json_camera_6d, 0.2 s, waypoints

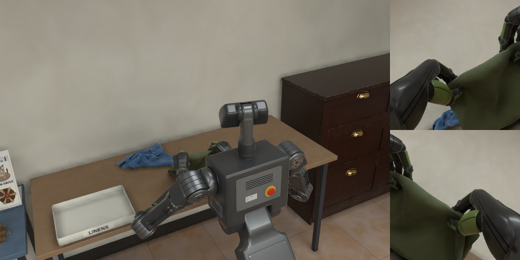R 88 114 1981, -59 17 79, -38 -92 -9, 3, tips 18 37 124, 23 56 127, 4 55 126, -12 51 121, -27 49 109. L -55 150 1926, -4 2 100, 9 100 -2, 2, tips 18 -40 123, 22 -58 126, 5 -57 126, -12 -48 121, -28 -51 110. Base. Camera 1166, -6 -89 -45
{"right": {"position": [0.088, 0.114, 1.981], "rotation": [-0.714, 0.356, -0.603, -0.382, -0.920, -0.091], "gripper": 0.003, "thumb": [0.018, 0.037, 0.124], "index": [0.023, 0.056, 0.127], "middle": [0.004, 0.055, 0.126], "ring": [-0.012, 0.051, 0.121], "little": [-0.027, 0.049, 0.109]}, "left": {"position": [-0.055, 0.150, 1.926], "rotation": [0.995, -0.090, 0.038, 0.091, 0.996, -0.018], "gripper": 0.002, "thumb": [0.018, -0.040, 0.123], "index": [0.022, -0.058, 0.126], "middle": [0.005, -0.057, 0.126], "ring": [-0.012, -0.048, 0.121], "little": [-0.028, -0.051, 0.110]}, "base": [0.000, 0.000, 0.000]}

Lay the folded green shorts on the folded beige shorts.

{"right": {"position": [0.096, 0.127, 1.972], "rotation": [-0.714, 0.356, -0.602, -0.382, -0.920, -0.091], "gripper": 0.001, "thumb": [0.019, 0.069, 0.109], "index": [0.019, 0.034, 0.117], "middle": [0.005, 0.044, 0.120], "ring": [-0.012, 0.048, 0.120], "little": [-0.028, 0.048, 0.110]}, "left": {"position": [-0.047, 0.165, 1.919], "rotation": [0.995, -0.090, 0.037, 0.090, 0.996, -0.018], "gripper": 0.001, "thumb": [0.019, -0.068, 0.109], "index": [0.020, -0.038, 0.118], "middle": [0.005, -0.045, 0.121], "ring": [-0.012, -0.047, 0.119], "little": [-0.028, -0.051, 0.110]}, "base": [0.000, 0.000, 0.000]}
